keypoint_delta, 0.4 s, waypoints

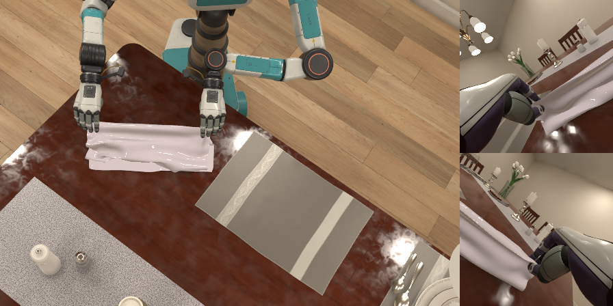R -237 1482 721, -1 86 -51, 0 -51 -86, 0, tips 14 36 122, 21 51 120, 3 49 124, -13 48 120, -28 50 106. L 100 1479 727, -1 86 -51, 1 51 86, 0, tips 18 -45 121, 21 -61 122, 4 -50 124, -12 -49 119, -28 -52 107. Camera 1557, 11 91 40, 99 -12 0

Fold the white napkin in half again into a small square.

R500536546501492487500490488t502513495i499495498m501495497r500500500 L500539549501493488501491489t498491496i500503500m501505498r500500500l500500500
